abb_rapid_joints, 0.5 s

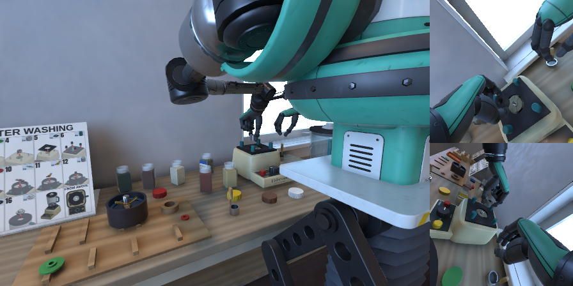R joints -60 139 14 78 -148 -45 -119, 539 -271 150, 12 24 -96, 42 87 26, 10, tips 15 35 124, 21 59 125, 4 60 125, -12 60 122, -27 62 109. L joints 76 8 -88 82 38 -76 75, 522 -102 152, 0 0 -100, -100 8 0, 12, tips 15 -29 124, 16 -67 125, 7 -45 62, -10 -42 56, -22 -42 51. Torso joints 335. Base. Camera -214 372 343, 90 -36 -24, -38 -92 -3
T_ROB_R: MoveAbsJ [-60.5,139.3,13.7,77.7,-147.9,-45.3,-119.2], vmax, fine, tool0;
T_ROB_R: g_MoveTo 9.6;
T_ROB_R: Set_thumb [15.2,34.7,124.4];
T_ROB_R: Set_index [20.8,59.0,125.3];
T_ROB_R: Set_middle [3.8,59.6,125.3];
T_ROB_R: Set_ring [-12.3,59.8,122.0];
T_ROB_R: Set_little [-27.2,61.6,109.2];
T_ROB_L: MoveAbsJ [75.8,7.6,-87.6,82.3,37.8,-76.3,75.0], vmax, fine, tool0;
T_ROB_L: g_MoveTo 12.4;
T_ROB_L: Set_thumb [15.3,-28.8,124.4];
T_ROB_L: Set_index [15.8,-67.0,125.0];
T_ROB_L: Set_middle [6.7,-45.3,62.5];
T_ROB_L: Set_ring [-9.7,-42.5,56.0];
T_ROB_L: Set_little [-21.7,-41.8,51.3];
Set_torso [334.9];
Set_base [0.0,0.0,0.0];

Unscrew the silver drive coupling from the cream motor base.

T_ROB_R: MoveAbsJ [-60.8,139.4,13.8,77.5,-147.8,-45.3,-119.3], vmax, fine, tool0;
T_ROB_R: g_MoveTo 9.8;
T_ROB_R: Set_thumb [15.1,34.7,124.5];
T_ROB_R: Set_index [20.8,59.1,125.0];
T_ROB_R: Set_middle [3.8,59.4,125.0];
T_ROB_R: Set_ring [-12.4,59.8,122.1];
T_ROB_R: Set_little [-27.3,61.5,109.2];
T_ROB_L: MoveAbsJ [76.6,15.2,-87.9,86.4,45.9,-62.2,52.8], vmax, fine, tool0;
T_ROB_L: g_MoveTo 0.0;
T_ROB_L: Set_thumb [16.2,-40.5,121.5];
T_ROB_L: Set_index [17.1,-56.2,122.2];
T_ROB_L: Set_middle [6.7,-44.5,63.1];
T_ROB_L: Set_ring [-9.8,-42.6,55.7];
T_ROB_L: Set_little [-21.1,-40.9,52.1];
Set_torso [336.0];
